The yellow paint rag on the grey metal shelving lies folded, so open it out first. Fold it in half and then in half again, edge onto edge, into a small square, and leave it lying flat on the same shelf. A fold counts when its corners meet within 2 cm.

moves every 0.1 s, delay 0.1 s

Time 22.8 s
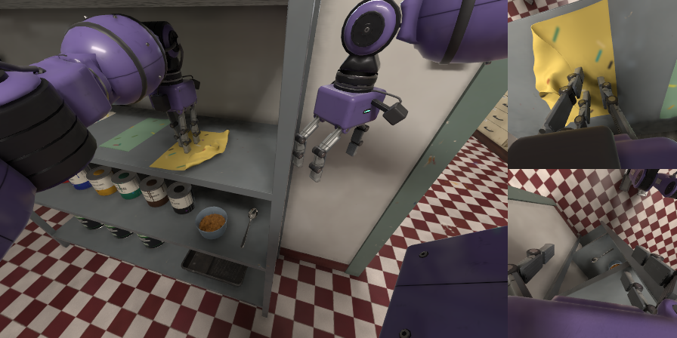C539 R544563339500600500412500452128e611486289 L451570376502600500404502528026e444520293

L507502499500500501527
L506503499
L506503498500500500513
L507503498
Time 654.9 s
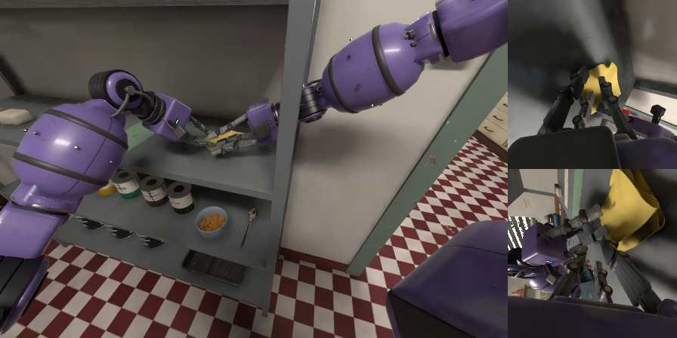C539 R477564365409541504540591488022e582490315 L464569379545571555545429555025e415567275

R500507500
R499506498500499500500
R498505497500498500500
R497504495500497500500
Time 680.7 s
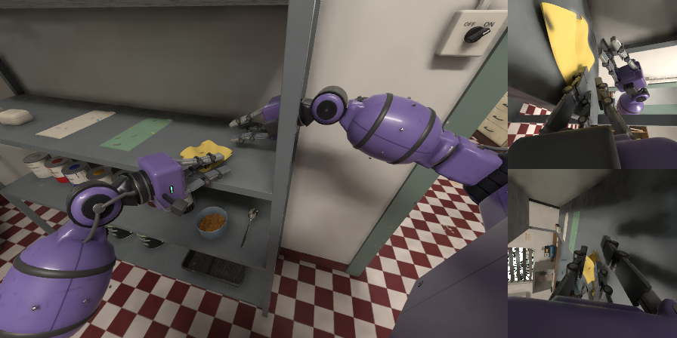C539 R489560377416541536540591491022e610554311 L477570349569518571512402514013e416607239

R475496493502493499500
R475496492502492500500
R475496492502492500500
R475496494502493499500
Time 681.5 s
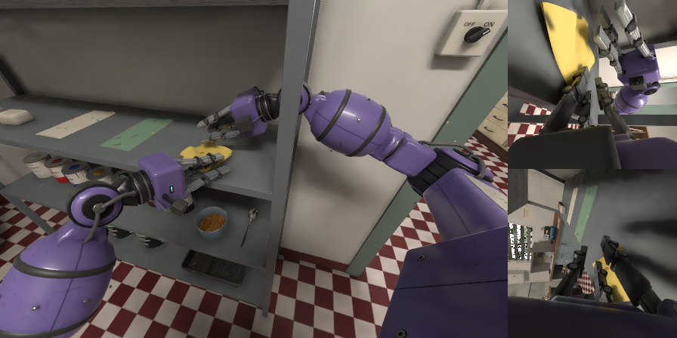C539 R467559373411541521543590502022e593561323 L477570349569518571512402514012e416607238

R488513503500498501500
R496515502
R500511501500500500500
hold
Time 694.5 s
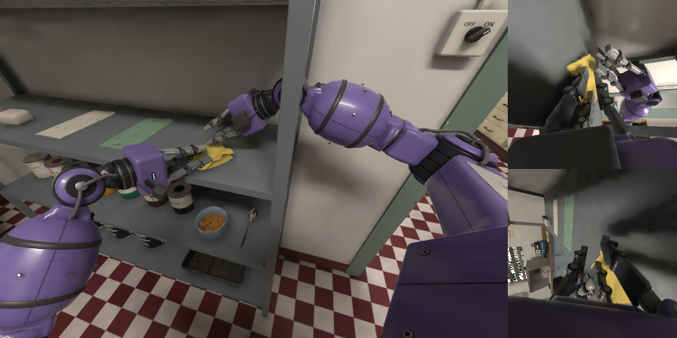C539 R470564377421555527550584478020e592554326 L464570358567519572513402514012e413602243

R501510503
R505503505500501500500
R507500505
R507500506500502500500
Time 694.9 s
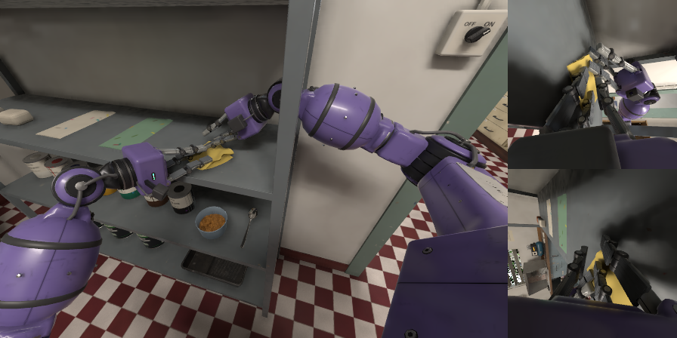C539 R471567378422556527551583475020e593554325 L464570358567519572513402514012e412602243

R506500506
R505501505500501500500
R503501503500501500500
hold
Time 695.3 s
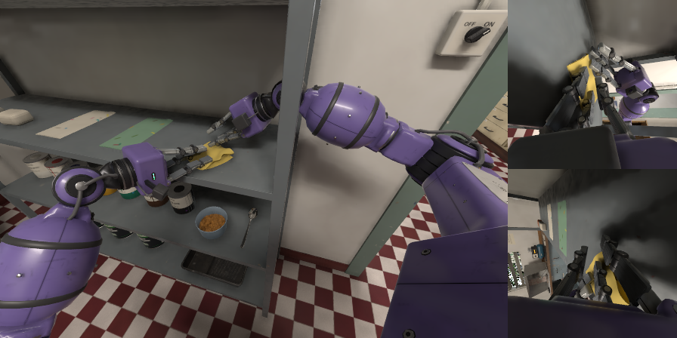C539 R473567380422556528550583474020e594554325 L464570358567519572513402514012e412602243

R500500500
hold
hold
R503490499502498501500
R506481499505496502507
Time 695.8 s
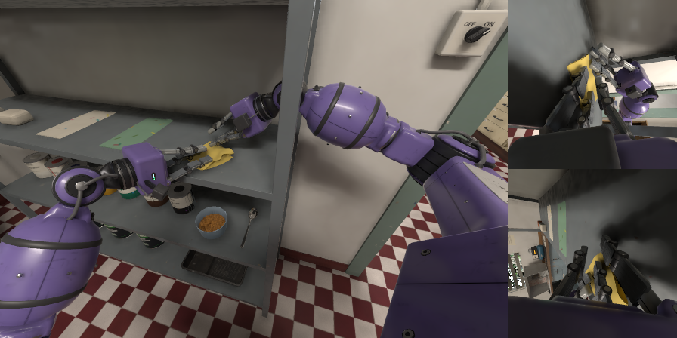C539 R474567380422556528550583475020e594553324 L464570358567519572513402514012e413602243

R514482497506493503500
R521489495505490502512
R524494494505487501500
R522498492504486501511
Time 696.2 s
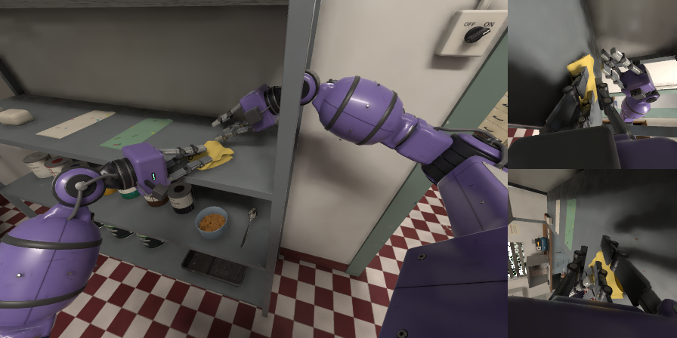C539 R481560378417551523550586488031e601551320 L464570358567519572513402514012e412602243

R518502490503486500500
R515505489502486500500
R510510492501490500500
R505514496e502508496
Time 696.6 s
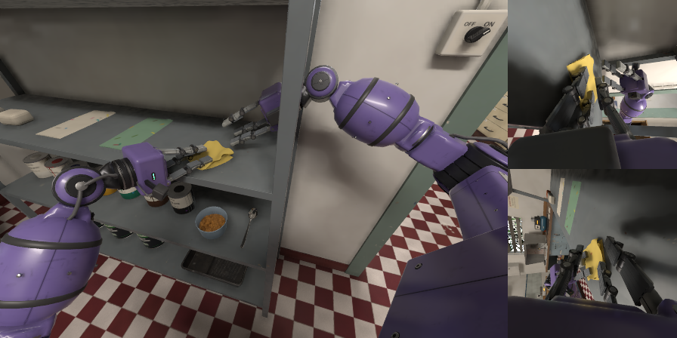C539 R489561374414550508550587502036e603556317 L464570358567519572513402514012e412602243

R501511498500499500500e502502498
hold
hold
hold
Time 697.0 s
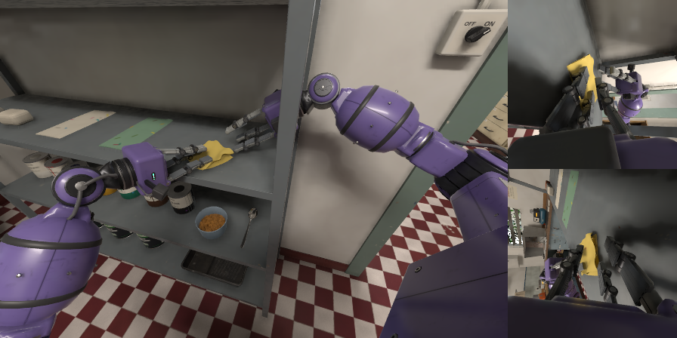C539 R489564373414550507550587503036e604557316 L464569358567519572513402514012e412602243

hold
hold
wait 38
R498501502500500496500
R496502503499500492500
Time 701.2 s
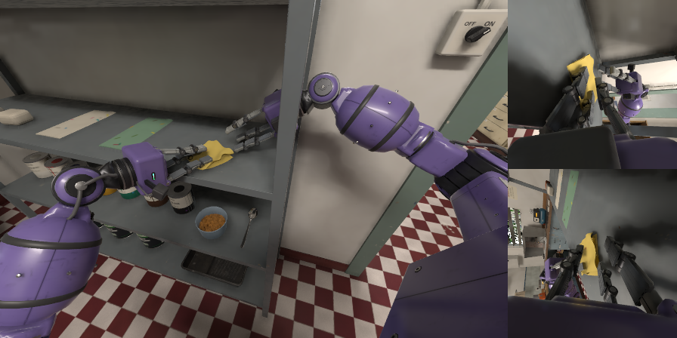C539 R489564373415552506552585503036e603555317 L464569358567519572513402514012e412602243

R495501504499500491500
R496501504500500491500
R497501502
R496500501500500498500
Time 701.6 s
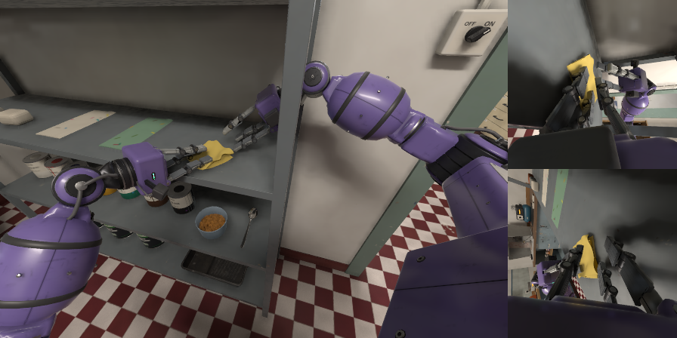C539 R487564375421561506562579503036e600551321 L464569358567519572513402514012e413602243

R495501501
R495500501
R495500500500500501500
R495499500
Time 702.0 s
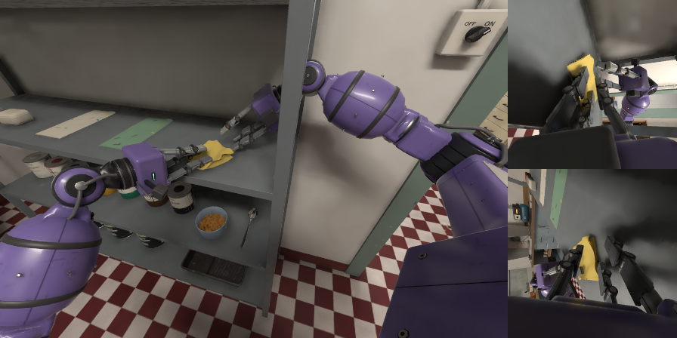C539 R485564375421561506562579502036e598551323 L464569358567519572513402514012e412602243

R495500500500500502500
R495499500500500502500
R496499499500500503500
R496498499500500503500
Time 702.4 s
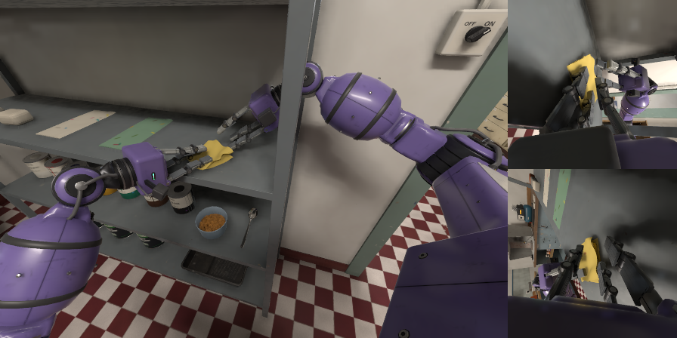C539 R483564375419559506559581502036e597553323 L464569358567519572513402514012e412602243

R498499499500500502500
R499499500
hold
hold
R498499500500501502500
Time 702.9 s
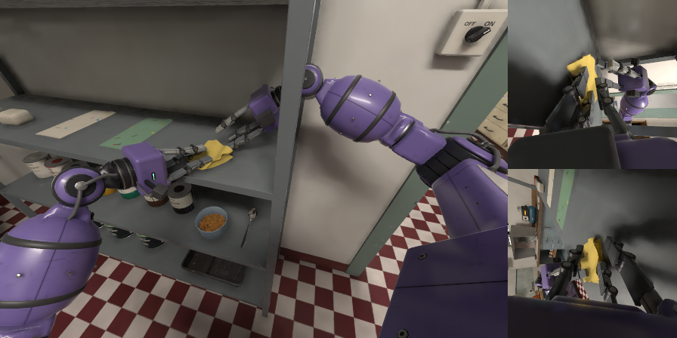C539 R482564374418557506558582502036e597554323 L464569358567519572513402514012e412602243

R496497499499502505500
R495497499499503506500
R494497500499503506500
R494497501499502506500
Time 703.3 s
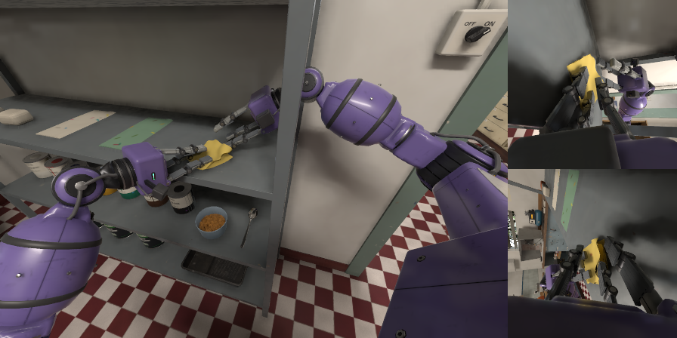C539 R480562374415552508552586500036e598556321 L464569358567519572513402514012e412602243

R495497501499502506500
R496497502499503506500
R497498503499503505500
R498499502500501503500
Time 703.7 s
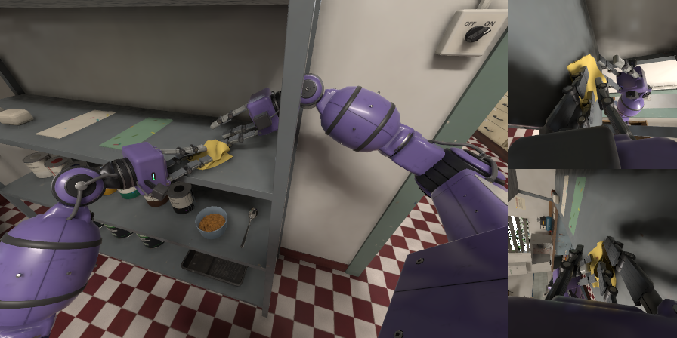C539 R479561375411544511544590496036e598560320 L464569358567519572513402514012e412602243

hold
hold
R498500502500501501500
R495499504e497499502
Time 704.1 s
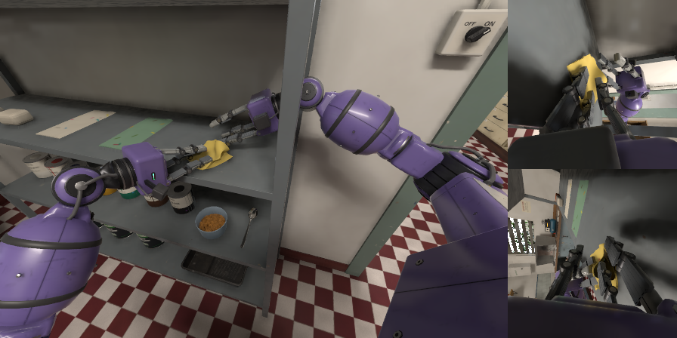C539 R478561375410542511542591497036e598561320 L464569358567519572513402514012e412602243

R494499505500502501500e497499502
R494498505500502502500e497500502
R494500505500501502500
R495500505500501501500
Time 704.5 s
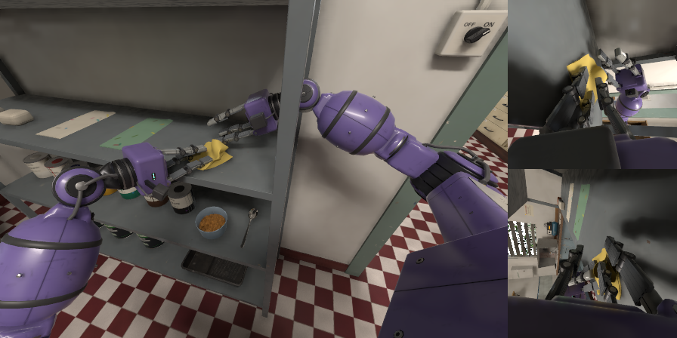C539 R475561377409540513540592495036e596561321 L464570358567519572513402514012e412602243

R497500503
hold
hold
hold
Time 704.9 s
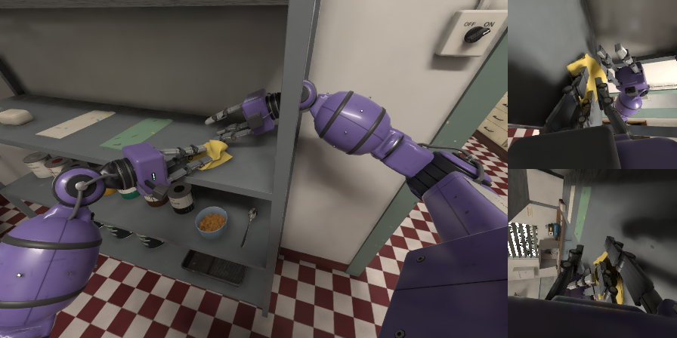C539 R474560378409540514539592495036e595561322 L464570358567519572513402514012e412602243

hold
hold
R497500501
R494500502
R493501502
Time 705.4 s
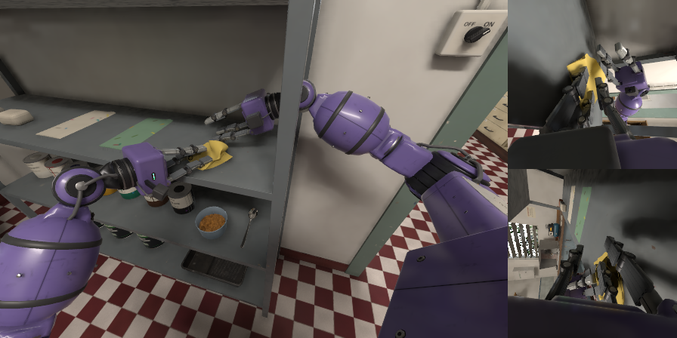C539 R473560379409540514539592495036e594561322 L464570358567519572513402514012e412602243

R494501501
R494500501
R493501500
R493501500
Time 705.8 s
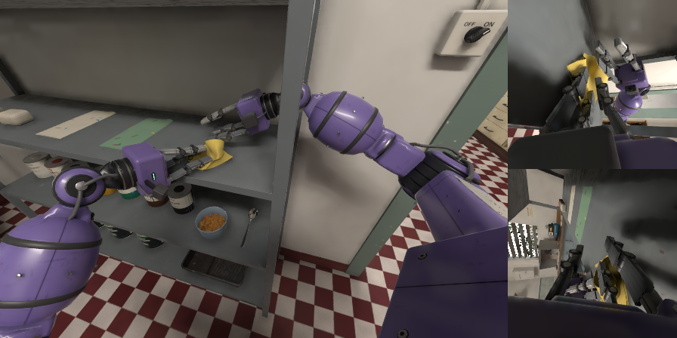C539 R470561379409540514539592495036e592562324 L464570358567519572513402514012e412602243

R494500500
R497500500
R499501500
hold
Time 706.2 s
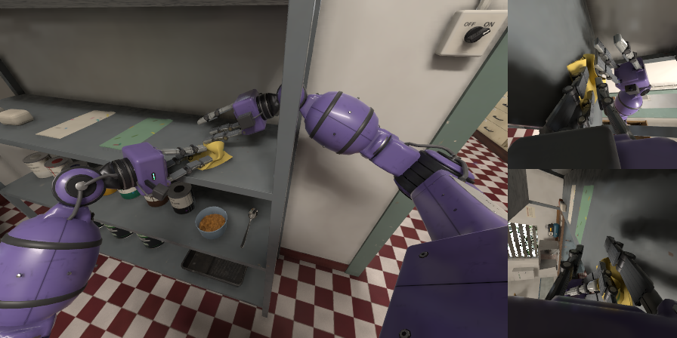C539 R469561379409540514539592495036e591562324 L464570358567519572513402514012e412602243

hold
R504500500
R508499499
R511499499
R511499499
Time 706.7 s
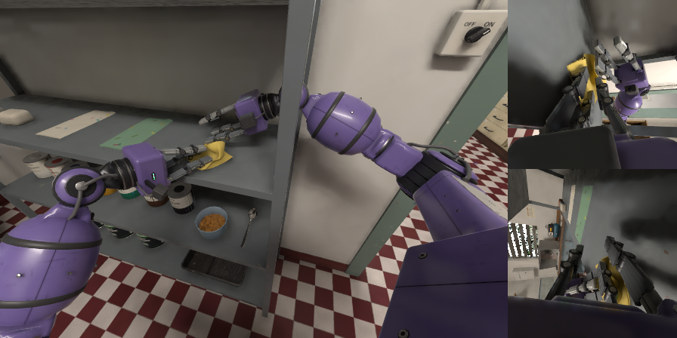C539 R471561378409540514539592495036e593562323 L464570358567519572513402514012e412602243

R510500498
R510500496500499500500
R509501495500498499500
R509501494500498499500
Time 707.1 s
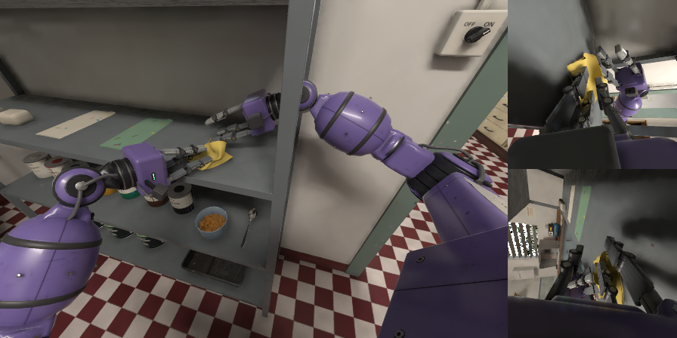C539 R476561377409540513539592495036e597561321 L464570358567519572513402514012e412602243

R508504494500498499500
R506504495
R503503498
hold
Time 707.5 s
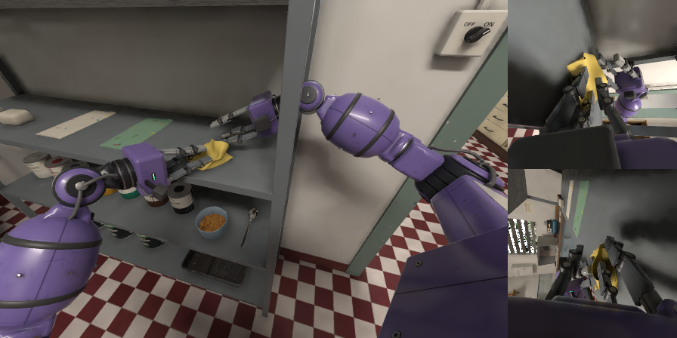C539 R479562375409541512541591496036e599562319 L464570358567519572513402514012e412602243

hold
hold
R498499499501500500500
R496498498502499500500
R495498497
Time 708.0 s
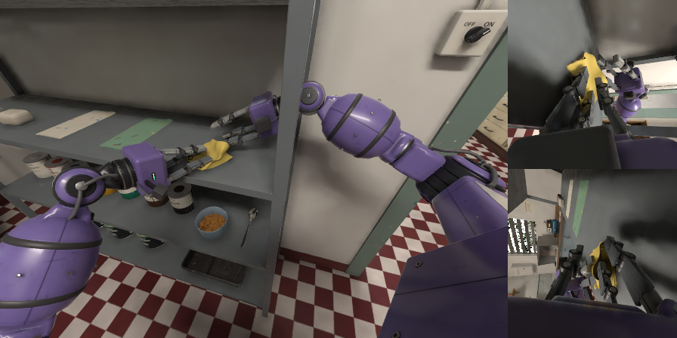C539 R478562374409541512541591498036e599562319 L464570358567519572513402514012e412602243

R495501497502499499500
R496505498e500499500
R498508499502499500500e501501499
R500508500
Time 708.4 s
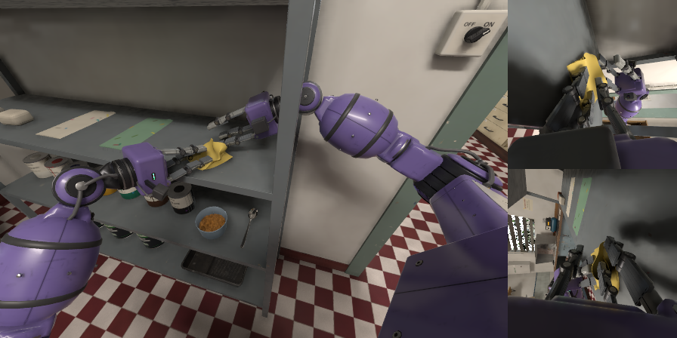C539 R476563373410541512541591501036e598562319 L464570358567519572513402514013e412602243

R501507500
R501505501
R501504501
R502502502
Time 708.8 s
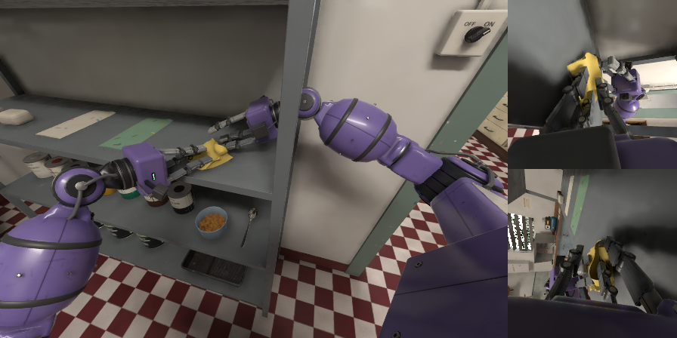C539 R477565373409541511541591502036e599563319 L464570358567519572513402514012e412602243

R504501503
R506501505
R507501505
R506501505
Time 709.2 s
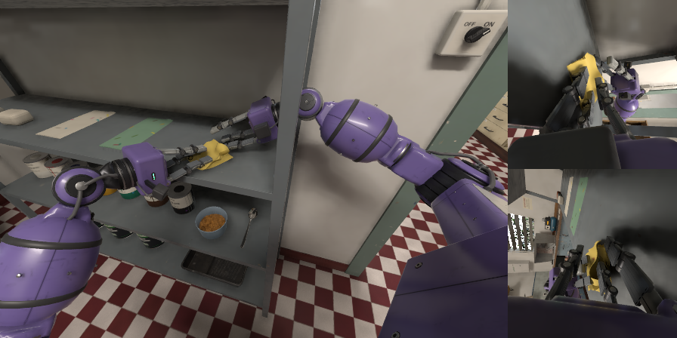C539 R479565375409540511541591501036e599563318 L464570358567519572513402514012e412602243

R505500504
R503500503
hold
hold
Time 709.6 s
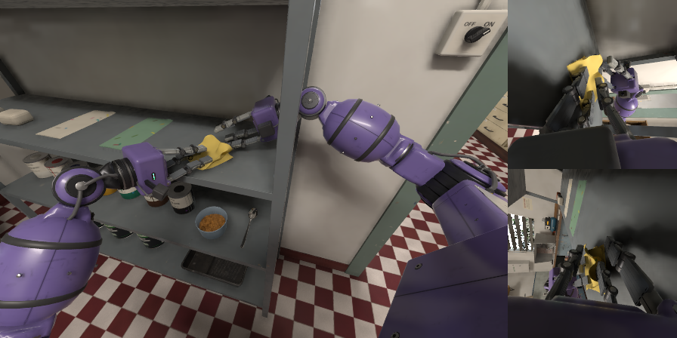C539 R481565376409541511541591501036e599563318 L464570358567519572513402514012e412602243

hold
R501501502
R501501505
R500500507
R499500507
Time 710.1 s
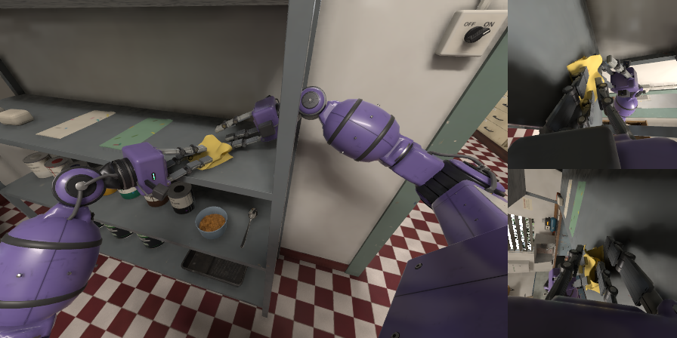C539 R481566378409541511541591501036e598564318 L464570358567519572513402514012e412602243

R499500506
R499501506
R499500504
R499500502
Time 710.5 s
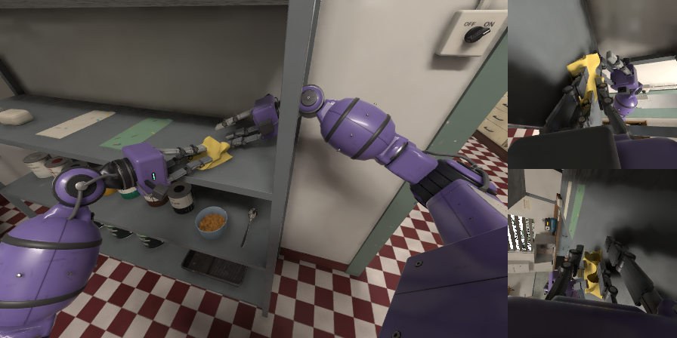C539 R480566380409541511541591501036e597564320 L464570358567519572513402514012e412602243

hold
hold
R500491501500500501500
R499482502500500502500
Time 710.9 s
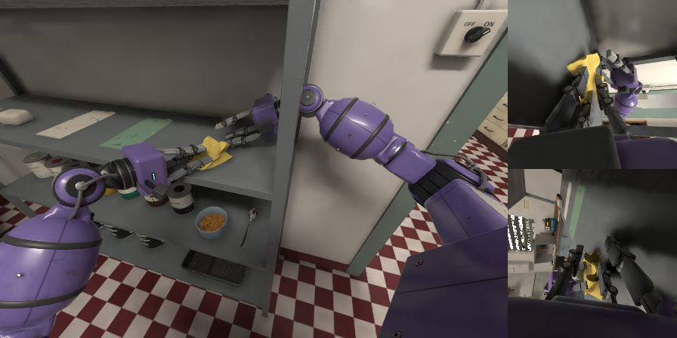C539 R480564380409540511540591501036e597564320 L464570358567519572513402514012e412602243

R495479503501500502500
R491481503501500502500
R485486503e490493509
R481491502
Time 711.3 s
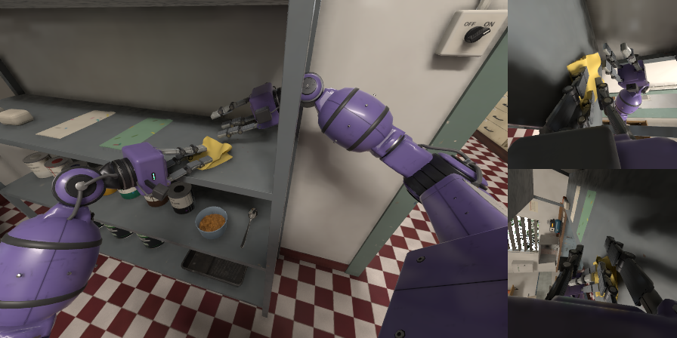C539 R476556382408538512538592502036e593561323 L464570358567519572513402514012e412602243

R482497501
R485502500
R492506500
R497508501
